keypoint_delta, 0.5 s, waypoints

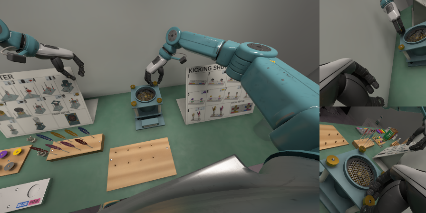R -26 378 447, 0 100 0, -94 0 -33, 21, tips 15 26 124, 21 61 126, 4 63 126. L -358 284 385, 0 100 0, -57 0 -82, 19, tips 15 -30 125, 21 -64 126, 4 -64 125. Base. Head -19 53. Camera 537, 0 80 60, 100 0 0

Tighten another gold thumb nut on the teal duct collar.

R501500500482500494519500507t501517496i500489497m500492498 L500500500497500497503500504t500500500i500500500m500500500 B500500500 E501500
